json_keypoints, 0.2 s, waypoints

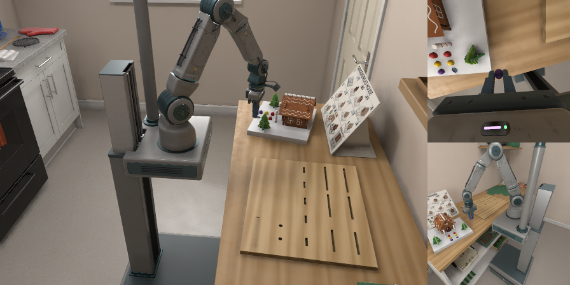R 360 265 139, 0 0 -100, -23 -97 0, 17. Base. Camera 359 -1272 984, -10 83 -55, 99 11 -1
{"arm": {"points": [359.7, 264.7, 259.3, 363.9, 282.7, 139.3, 355.3, 246.4, 139.4]}, "base": [0.0, 0.0, 0.000]}

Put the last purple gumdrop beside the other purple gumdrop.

{"arm": {"points": [352.5, 314.2, 263.2, 357.3, 331.4, 143.3, 349.3, 297.6, 143.1]}, "base": [0.0, 0.1, 0.000]}
